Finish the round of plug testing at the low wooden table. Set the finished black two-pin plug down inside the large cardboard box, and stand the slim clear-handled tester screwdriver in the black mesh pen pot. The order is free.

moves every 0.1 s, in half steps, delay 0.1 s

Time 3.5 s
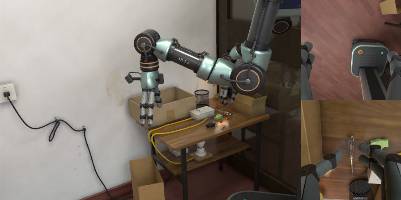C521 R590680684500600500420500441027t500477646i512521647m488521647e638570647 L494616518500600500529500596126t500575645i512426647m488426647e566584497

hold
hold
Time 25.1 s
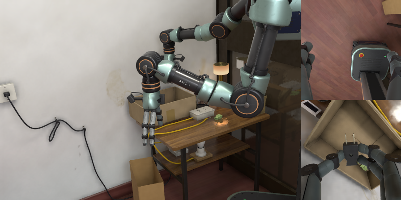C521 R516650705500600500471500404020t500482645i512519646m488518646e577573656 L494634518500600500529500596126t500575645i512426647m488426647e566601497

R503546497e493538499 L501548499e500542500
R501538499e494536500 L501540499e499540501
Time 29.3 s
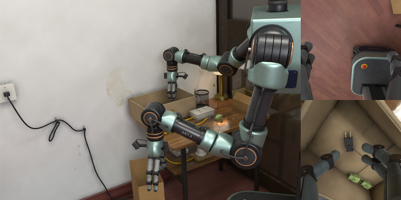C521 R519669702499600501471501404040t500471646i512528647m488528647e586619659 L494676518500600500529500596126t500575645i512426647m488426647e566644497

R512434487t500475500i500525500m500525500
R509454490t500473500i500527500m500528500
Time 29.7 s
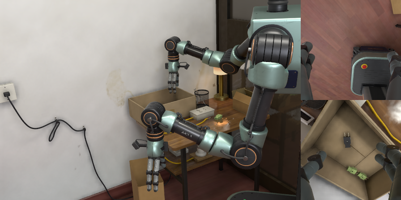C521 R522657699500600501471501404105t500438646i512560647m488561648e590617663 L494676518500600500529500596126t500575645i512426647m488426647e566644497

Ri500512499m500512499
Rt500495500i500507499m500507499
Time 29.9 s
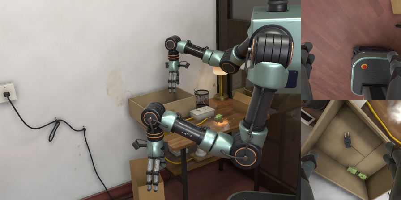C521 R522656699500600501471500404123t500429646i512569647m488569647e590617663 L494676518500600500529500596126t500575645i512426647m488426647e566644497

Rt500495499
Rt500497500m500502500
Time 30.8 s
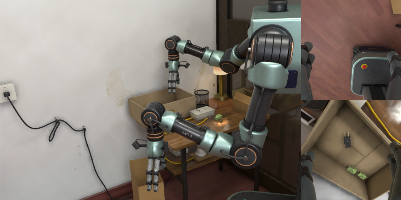C521 R522656699500600500471500404126t500425646i512574646m488574647e590617663 L494676518500600500529500596126t500575645i512426647m488426647e566644497

done
